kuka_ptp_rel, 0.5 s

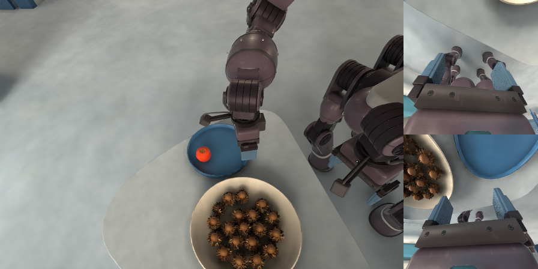R joints 49 35 -33 105 32 -94 72, 584 -154 553, 0 0 -100, -40 -92 0, 83. L joints 23 -4 -19 121 -12 -108 20, 452 78 583, 0 0 -100, 0 -100 0, 94. Torso joints 76. Camera 804 179 1113, -18 -59 -78, -88 46 -15

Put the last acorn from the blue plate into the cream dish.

R: PTP_REL {A1 -5.59, A2 5.62, A3 2.28, A4 7.95, A5 2.14, A6 -0.22, A7 0.80}
R: GRIP(94.0)
